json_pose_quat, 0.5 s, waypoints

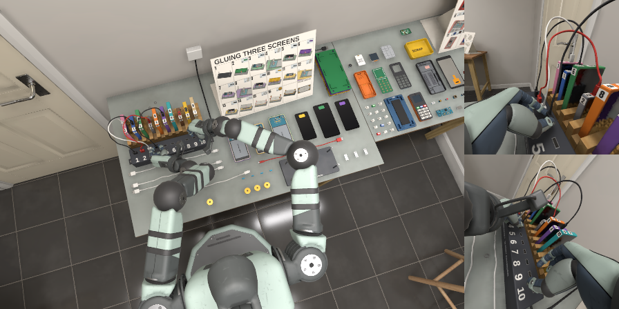R 586 -6 122, -11 13 -99, 77 64 0, 13, tips 13 21 104, 13 58 105, 5 36 62, -8 34 55. L 601 153 83, 82 5 -57, 6 -100 0, 2, tips 15 -30 104, 13 -51 106, 6 -38 52, -9 -36 47. Base. Camera 193 -9 1253, 25 -10 -96, -28 -96 2
{"right": {"position": [0.586, -0.006, 0.122], "rotation": [0.076, -0.422, -0.903, -0.037], "gripper": 0.013, "thumb": [0.013, 0.021, 0.104], "index": [0.013, 0.058, 0.105], "middle": [0.005, 0.036, 0.062], "ring": [-0.008, 0.034, 0.055]}, "left": {"position": [0.601, 0.153, 0.083], "rotation": [0.015, -0.886, -0.025, -0.462], "gripper": 0.002, "thumb": [0.015, -0.030, 0.104], "index": [0.013, -0.051, 0.106], "middle": [0.006, -0.038, 0.052], "ring": [-0.009, -0.036, 0.047]}, "base": [0.000, 0.000, 0.000]}

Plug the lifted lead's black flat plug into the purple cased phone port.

{"right": {"position": [0.588, -0.006, 0.121], "rotation": [0.077, -0.422, -0.903, -0.037], "gripper": 0.012, "thumb": [0.013, 0.022, 0.104], "ring": [-0.008, 0.034, 0.056]}, "left": {"position": [0.602, 0.152, 0.075], "rotation": [0.013, -0.889, -0.025, -0.457], "gripper": 0.000, "thumb": [0.015, -0.063, 0.085], "index": [0.021, -0.014, 0.083], "middle": [0.006, -0.038, 0.053]}, "base": [0.000, 0.000, -0.001]}
